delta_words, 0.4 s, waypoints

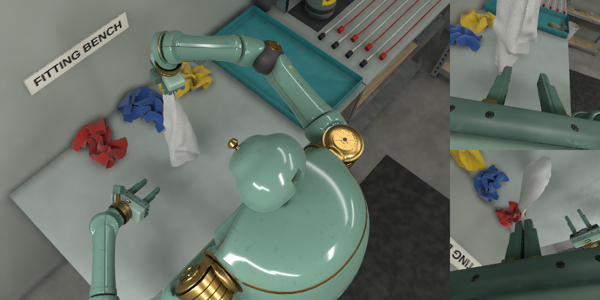R -158 1069 802, -14 98 14, 49 19 -85, 2. L -226 1345 629, 51 37 77, 83 0 -55, 40. Base. Camera 2330, 1 87 49, 100 -1 0

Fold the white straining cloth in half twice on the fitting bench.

R left 3 up 1 near 1 tipaway 1 ccw 5 close 2 L right 0 tipaway 0 B500500500
